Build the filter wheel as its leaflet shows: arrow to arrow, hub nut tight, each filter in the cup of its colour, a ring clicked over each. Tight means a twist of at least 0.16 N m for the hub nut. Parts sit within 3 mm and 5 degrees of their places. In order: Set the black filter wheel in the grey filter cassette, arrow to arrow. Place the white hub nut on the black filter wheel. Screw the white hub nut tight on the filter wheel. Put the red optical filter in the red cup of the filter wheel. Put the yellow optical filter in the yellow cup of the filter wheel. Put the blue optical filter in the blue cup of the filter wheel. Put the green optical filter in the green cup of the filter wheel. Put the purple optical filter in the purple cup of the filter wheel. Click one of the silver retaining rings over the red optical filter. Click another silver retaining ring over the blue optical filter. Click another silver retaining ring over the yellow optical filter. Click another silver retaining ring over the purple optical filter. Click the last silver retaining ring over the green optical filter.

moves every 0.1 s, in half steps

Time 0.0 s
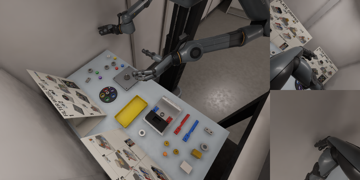C558 R429637464406506465470537588096t517487622i529606624m506607625r482607621e526607530 L500606353409509540536470588096t517513622i529394623m506393625r482393621e636590385

hold
Rm500498500
Rm500481499r501490501
Rm500456486r504458495
Ri500499500m500444464r505436468
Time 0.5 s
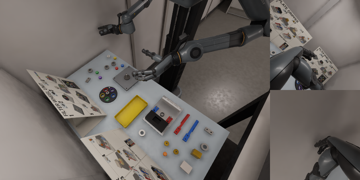C558 R429637464406506465470537588087t517487622i529606624m506576618r484581621e526607530 L500606353409509540536470588096t517513622i529394624m506393625r482393621e636590385

Rm500456457r504446448
Rm500480467r501474452
hold
Rm500498493r500500492
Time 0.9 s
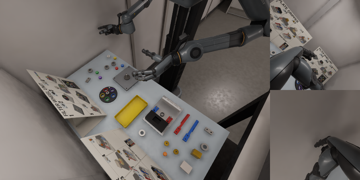C558 R429637464406506465470537588071t517487622i529605624m506544579r487540569e526607530 L500606353409509540536470588096t517513622i529394624m506393625r482393621e636590385

Rm500499496r500500497
R504506501499496503500m500500497r500500499
R513514502499490509500
R527522503499484515500
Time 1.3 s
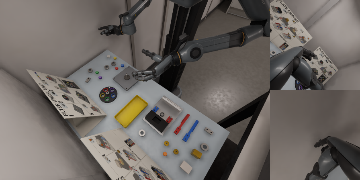C558 R431639464408502461464536586071t517487622i529605624m506544575r487540567e526606531 L500606352409509540536470588096t517513622i529394623m506393625r482393621e636590385

R537528502497476520500
R544528497497470520500
R546524492499468520500
R547516483499466520500
